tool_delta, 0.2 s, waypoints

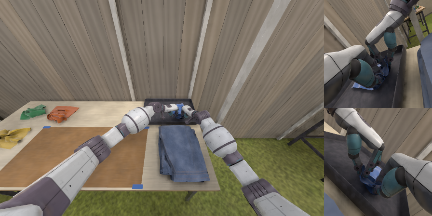R 185 692 670, -13 93 35, -29 -38 88, 0, tips 20 42 154, 27 62 154, 7 62 156. L 118 692 673, 32 93 19, -80 37 -47, 0, tips 20 -48 154, 32 -65 156, 6 -64 155. Base. Head 0 42. Camera 1549, 0 67 74, 100 0 0

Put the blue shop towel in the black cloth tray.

R497494500500499500501t504530489i502481492m499490495 L504504502500500501500t505472489i496522491m500509496 B500500500 E500500
